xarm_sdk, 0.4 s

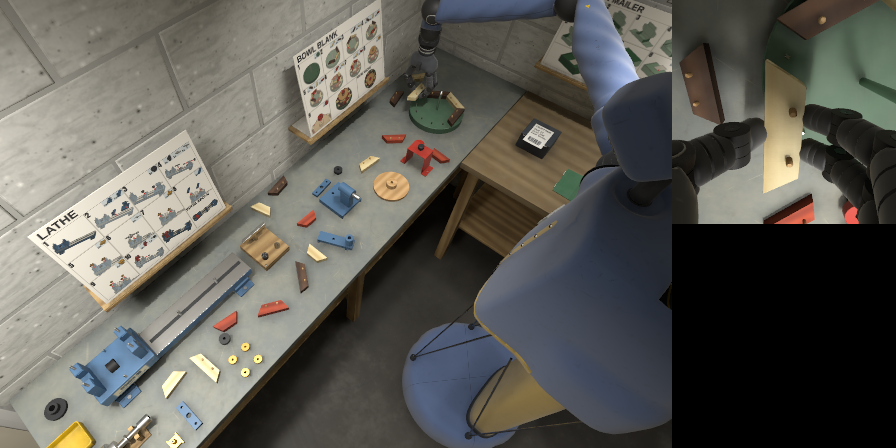R 869 -525 961, -1 1 -100, -99 -13 1, 24, tips 0 -24 176, 15 22 178, -15 22 177. Base. Camera 141 698 2106, 38 -38 -84, -71 -70 0
arm.set_servo_cartesian([869.0, -525.2, 961.1, 179.7, 0.8, -82.7])
arm.set_gripper_position(131)
arm.move_thumb(0.0, -24.1, 175.9)
arm.move_index(15.2, 21.7, 177.8)
arm.move_middle(-15.2, 22.1, 177.5)
base.move(0.0, 0.0, 0.0)

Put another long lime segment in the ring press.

arm.set_servo_cartesian([872.9, -558.0, 935.6, 180.0, 0.4, -82.6])
arm.set_gripper_position(50)
arm.move_thumb(0.0, -1.1, 166.9)
arm.move_index(15.2, 2.6, 170.3)
arm.move_middle(-15.2, 5.1, 171.4)
